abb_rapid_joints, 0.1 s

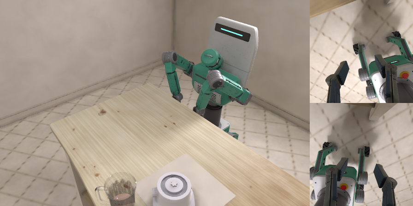R joints 133 -5 29 130 -83 -19 112, 331 -126 564, 5 0 -100, -10 -99 0, 58. L joints 134 -9 30 130 -82 -17 103, 321 108 563, 5 0 -100, -10 -100 -1, 58. Torso joints 20. Base. Camera 1592 1213 2040, -50 -64 -58, -78 62 -2
T_ROB_R: MoveAbsJ [132.9,-4.7,29.0,130.4,-83.4,-19.1,111.6], vmax, fine, tool0;
T_ROB_R: g_MoveTo 57.7;
T_ROB_L: MoveAbsJ [134.1,-9.1,30.4,130.3,-81.8,-17.1,102.9], vmax, fine, tool0;
T_ROB_L: g_MoveTo 57.9;
Set_torso [20.4];
Set_base [0.0,0.0,0.0];

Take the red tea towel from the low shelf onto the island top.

T_ROB_R: MoveAbsJ [131.6,-6.7,28.3,129.1,-86.0,-18.1,114.8], vmax, fine, tool0;
T_ROB_L: MoveAbsJ [132.7,-9.9,28.7,129.7,-86.8,-16.0,107.1], vmax, fine, tool0;
Set_base [0.0,0.2,0.0];
